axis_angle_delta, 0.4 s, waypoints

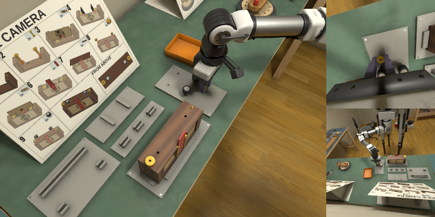R 689 33 16, 0 0 -100, -34 94 0, 21. Camera 381 416 636, 43 -31 -85, -58 -81 1

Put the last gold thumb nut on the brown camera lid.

position: 0.1 0.1 3.4; rotation: 0.00 -0.02 1.00 3.6; gripper: 1.4
